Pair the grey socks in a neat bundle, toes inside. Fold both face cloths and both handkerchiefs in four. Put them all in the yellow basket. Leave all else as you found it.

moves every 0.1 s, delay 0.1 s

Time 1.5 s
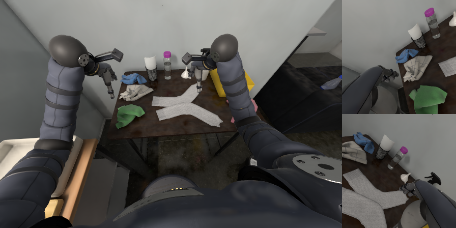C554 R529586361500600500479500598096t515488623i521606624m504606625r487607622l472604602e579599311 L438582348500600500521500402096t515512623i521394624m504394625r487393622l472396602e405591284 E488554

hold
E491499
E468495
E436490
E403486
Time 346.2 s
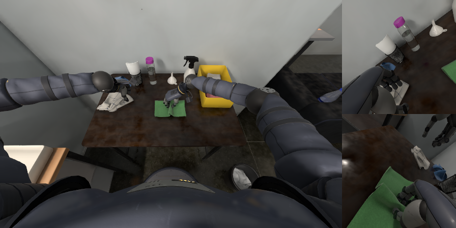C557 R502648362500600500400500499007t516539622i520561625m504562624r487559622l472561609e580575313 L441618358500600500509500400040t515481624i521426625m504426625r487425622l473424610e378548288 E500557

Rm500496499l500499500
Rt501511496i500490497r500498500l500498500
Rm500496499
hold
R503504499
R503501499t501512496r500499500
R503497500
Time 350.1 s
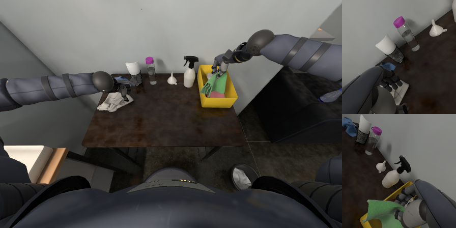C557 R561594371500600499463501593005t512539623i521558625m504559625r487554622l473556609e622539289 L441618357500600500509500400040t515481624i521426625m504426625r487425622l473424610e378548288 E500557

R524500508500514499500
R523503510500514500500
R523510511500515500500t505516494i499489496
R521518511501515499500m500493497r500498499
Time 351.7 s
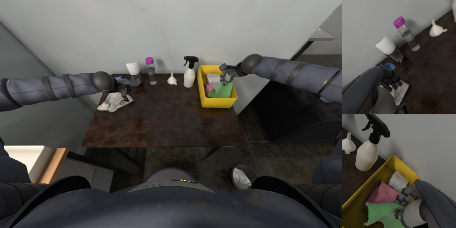C557 R578616380501600499500501600004t511539623i521557625m504560625r487554622l472554609e622547290 L441618357500600500509500400040t515481624i521426625m504426625r487425622l473424610e378548288 E500557

hold
hold
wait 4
R500503504
R500506509499501500500
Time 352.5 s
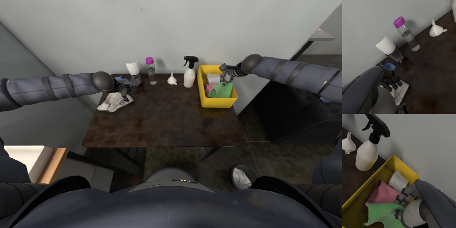C557 R578617380501600499500501600004t511539623i521557625m504560625r487554622l472554609e621547291 L441618358500600500509500400040t515481624i521426625m504426625r487425622l473424610e378548288 E500557

R499510513
R499512516499500501500
R500514518498500501500
R501515518498500500500
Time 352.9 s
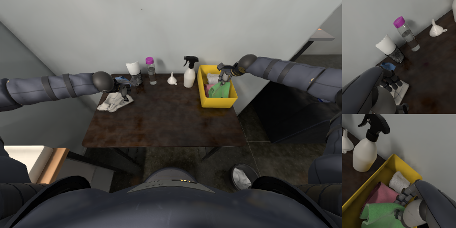C557 R578622387500600496501504600004t511539623i521557625m504560625r487553622l472554609e616550296 L441618357500600500509500400040t515481624i521426625m504426625r487425622l473424610e378548288 E500557

R500515519499500500500e483505516
R500516519499500500500
R500516519498500499500
R500517518
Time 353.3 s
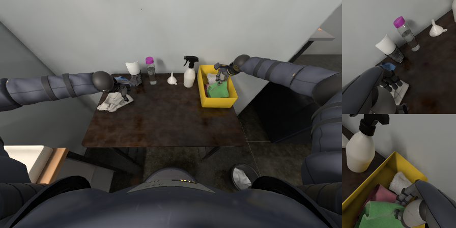C557 R578629395500600493500507600004t511539623i521557625m504560625r487553622l472554609e608554304 L441618357500600500509500400040t515481624i521426625m504426625r487425622l473424610e378548288 E500557

R500516517499501500500
R500514516498501500500t506517494
R500511513498500500500
R500508509
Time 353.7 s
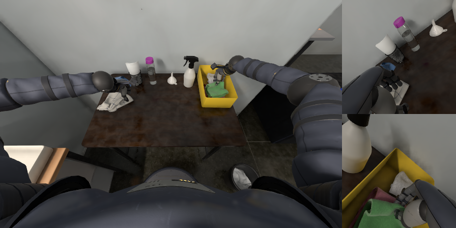C557 R578635402500599490501510599004t511539623i521557625m503560625r487553622l472554609e598560309 L441618357500600500509500400040t515481624i521426625m504426625r487425622l473424610e378548288 E500557

Ri499489496
R500501501
hold
hold
R500500501
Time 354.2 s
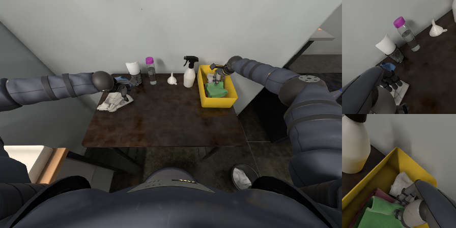C557 R578636403500599490501510599004t511539623i521557625m503560625r487553622l472554609e597561310 L441618357500600500509500400040t515481624i521426625m504426625r487425622l473424610e378548288 E500557

R500501502501500500500
R500501502502500500500
R500501502
R501502503501500500500
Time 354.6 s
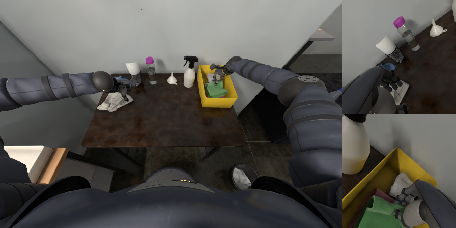C557 R578637404500600492501508600004t511539623i521557625m503560625r487553622l472554609e596561310 L441618357500600500509500400040t515481624i521426625m504426625r487425622l473424610e378548288 E500557

R500502503501500500500
hold
hold
hold
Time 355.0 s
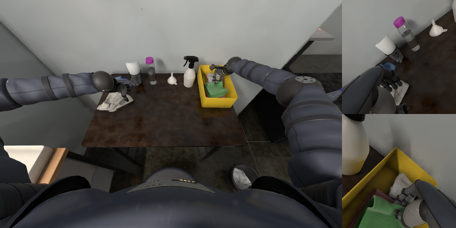C557 R578637405500600492500508600004t511539623i521557625m503560625r487553622l472554609e596562310 L441618357500600500509500400040t515481624i521426625m504426625r487425622l473424610e378548288 E500557

hold
R500499501
R500497502t506511496i499494497m501496498r500502500l500504500
R500493503t505497500i500503500m501503500r500509500l498510500
R499490503t504487501i500511500m500509500r501514500l499514500
R499485503t504485501i500511500m500509499l500510500
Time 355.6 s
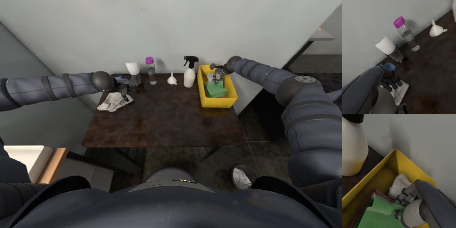C557 R578635406500600492501508600009t512537623i521560625m504562626r487559622l471560609e595561311 L441618357500600500509500400040t515481624i521426625m504426625r487425622l473424610e378548288 E500557

R500480502t502486501i500510500m500507500r501508500l500509500
R500476499t501494500i500504500m500503500r500504500l501505500
R500473496t500499500i500501500e510483498
R500472494i500499500e512480495
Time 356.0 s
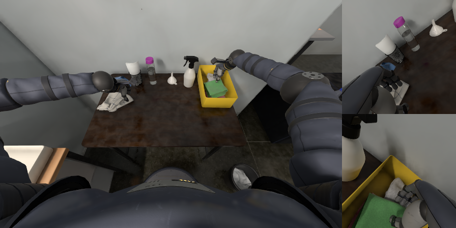C557 R578628406500600493501507600032t515523624i521571625m504570625r488569622l471570609e597557310 L441618357500600500509500400040t515481624i521426625m504426625r487425622l473424610e378548288 E500557

R498472491m500499500
R497475488i500499500
R497480488
R498489493
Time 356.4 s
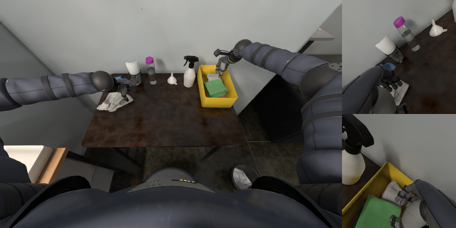C557 R577616403500600493501507600031t515524624i521570625m504569625r488570622l472571609e603549307 L441617357500600500509500400040t515481624i521426625m504426625r487425622l473424610e378548288 E500557

hold
R500500500
hold
L500500500500499500500
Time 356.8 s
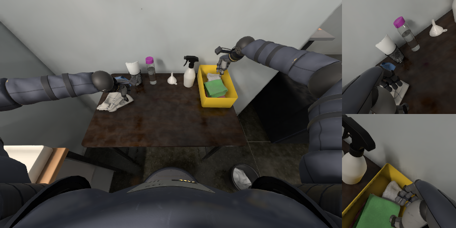C557 R577613401500600492501508600030t515524624i521569625m504569625r488570622l472571609e605547306 L441617357500600500509500400040t515481624i521426625m504426625r487425622l473424610e378548288 E500557

L498502503500497500500
L497505506500494500500
L495509509500491500500
L494511512500488500500e509503511
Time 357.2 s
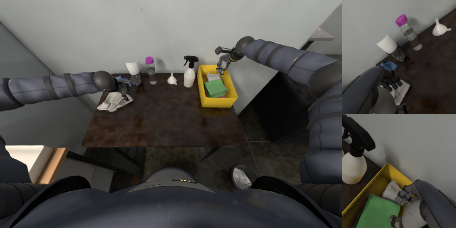C557 R577613401500600493501507600030t515524624i521569625m504569625r488570622l472571609e605547306 L440618359500600500514500401040t515481624i521426625m504426625r487425622l473424610e379549289 E500557

L492512514500486500500e511502513
L492513515500485500500
R500500500 L491514515500485500500
L491513515500485500500
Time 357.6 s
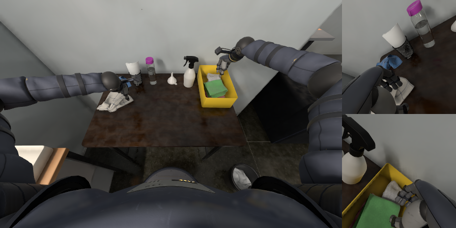C557 R577613401500600492501508600030t515524624i521569625m504569625r488570622l472571609e605548306 L437625366500600500536500407040t515481624i521426625m504426625r487425622l473424610e385552296 E500557

L492512515500486500500
L493511513500487500500
L495509510500490501500
L496506507500493501500
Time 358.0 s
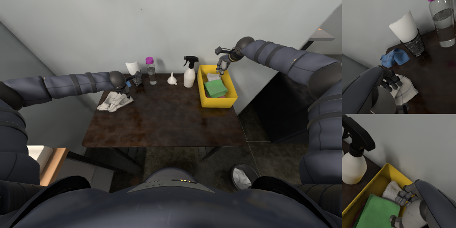C557 R577613401500600492501508600030t515524624i521569625m504569625r488570622l472571609e605548306 L433630371501600500553499415040t515481624i521426625m504426625r487425622l473424610e389555299 E500557

L498503504501496500500
hold
hold
hold
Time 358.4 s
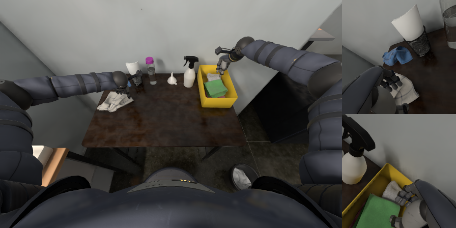C557 R577613401500600492501508600030t515524624i521569625m504569625r488570622l472571609e605548306 L432632373500600500559500419040t515481624i521426625m504426625r487425622l473424610e391556301 E500557

L500503500
L500508501
L499512502
L499515502500499500500t500496500i500503500m500504500r500504500l500502500
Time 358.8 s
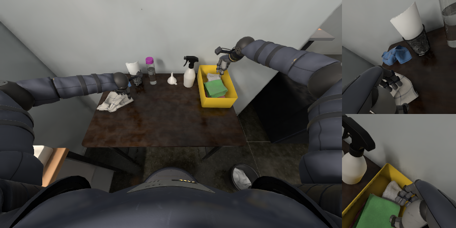C557 R577613401500600492501508600030t515524624i521569625m504569625r488570622l472571609e605548306 L432635374500600500559500419040t515481624i521426625m504426625r487425622l473424610e391558301 E500557

L500517502i500501500m500501500l500503500e507506505
L500518502500499500500t501491499i500503499m500502499
L500517502500499500500t500499500i500500501m500501500
L500516502500499500500t500495500i500503500m500503500
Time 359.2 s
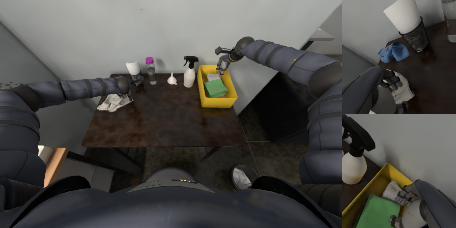C557 R577613401500600492501508600030t515524624i521569625m504569625r488570622l472571609e605548306 L432643375500600500560500420031t516474624i521429625m504428625r487429622l473426610e394561303 E500557

L500513502500499500500t499502501i500501501m500501501
L499509501t500497500i500502500m500501500
L500504500t500503500i501500500
L500501500i500500499
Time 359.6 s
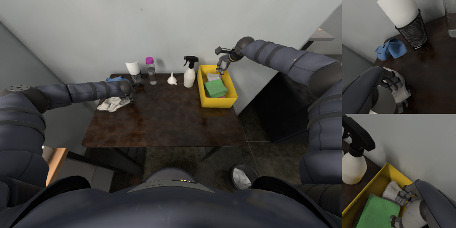C557 R577613401500600492501508600030t515524624i521569625m504569625r488570622l472571609e605548306 L432647375500600500561500421029t515474624i521430626m504430625r487429622l473426610e395563303 E500557

Li500499500
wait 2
L500502500
L500505500i500501500
L500506500
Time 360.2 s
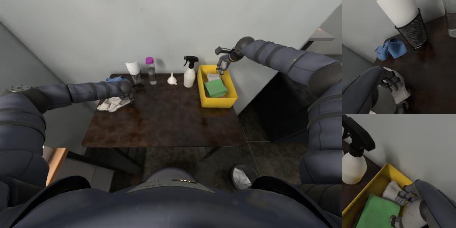C557 R577613401500600492501508600030t515524624i521569625m504569625r488570622l472571609e605548306 L432647375500600500561500421032t515477624i521429626m504430625r487429622l473426610e396564304 E500557

L500506500
L500504499
Li500499500
L500503499
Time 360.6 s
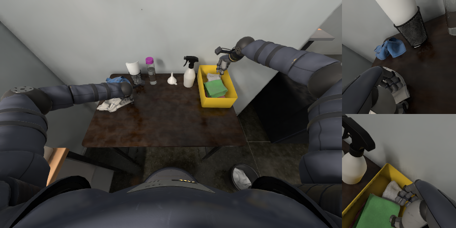C557 R577613401500600493501507600030t515524624i521569625m504569625r488570622l472571609e605548306 L432649376500600501561501421032t515477624i521430625m504430625r487429622l473427610e396565304 E500557

hold
L500502499m499499500
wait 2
Lt500499500r500506500l500506500
Lt500495499i500502500m500502500
Lt500499500i500499500m501500500
